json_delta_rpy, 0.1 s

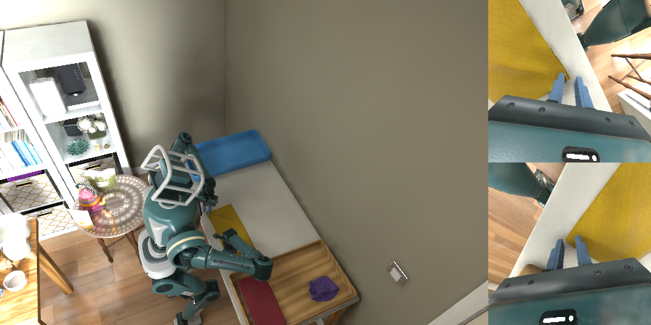R 266 -132 781, -1 -1 -100, 64 77 -1, 22. L 238 188 783, -15 -15 -98, -76 64 1, 21. Base. Camera -37 -936 2451, 27 62 -73, 93 -36 4

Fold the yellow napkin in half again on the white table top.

{"right": {"position": {"x": -0.6, "y": -0.6, "z": 0.0}, "rotation": {"roll": -0.7, "pitch": 0.3, "yaw": 0.0}, "grip": 0.21}, "left": {"position": {"x": -0.2, "y": 0.7, "z": 0.4}, "rotation": {"roll": 0.6, "pitch": 0.5, "yaw": -0.2}, "grip": 0.22}}
